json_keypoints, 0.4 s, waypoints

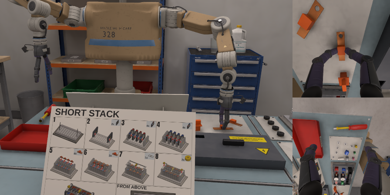R 345 -329 226, -1 0 -100, -100 0 1, 126, tips 0 -74 146, 0 74 147. L 375 523 22, 0 0 -100, 100 10 0, 15, tips 0 16 145, 0 -15 146. Base. Camera 1538 267 537, -94 -8 -32, -9 100 1
{"right": {"points": [346.1, -329.1, 345.7, 418.5, -328.7, 225.3, 272.4, -329.4, 226.1], "thumb": [0.0, -74.4, 146.1], "index": [0.0, 73.7, 146.7]}, "left": {"points": [375.4, 523.2, 141.8, 392.5, 524.9, 21.8, 358.0, 521.6, 21.8], "thumb": [0.0, 16.2, 145.4], "index": [0.0, -15.1, 146.4]}, "base": [0.0, 0.0, 0.000]}

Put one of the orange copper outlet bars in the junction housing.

{"right": {"points": [345.7, -328.9, 346.0, 418.1, -328.5, 225.6, 272.0, -329.2, 226.4], "index": [0.0, 73.6, 146.8]}, "left": {"points": [376.0, 491.2, 204.6, 386.1, 491.9, 84.6, 366.1, 490.2, 84.6], "thumb": [0.0, -12.5, 129.3], "index": [0.0, 28.0, 117.3]}, "base": [0.2, 0.0, 0.000]}
